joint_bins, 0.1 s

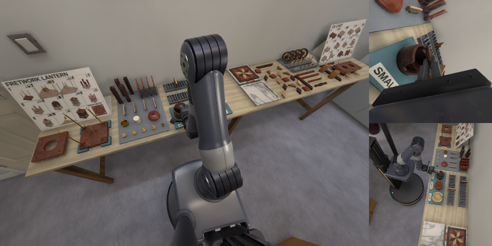R joints -10 43 133 3 -66 -90, 485 63 902, 93 12 -34, 34 4 94, 8. Torso joints 474. Base. Head -12 57. Camera 9 140 1486, 53 -11 -84, -20 -98 0

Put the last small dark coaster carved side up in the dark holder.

128 130 129 128 126 128 0 128 128 128 128 128 128
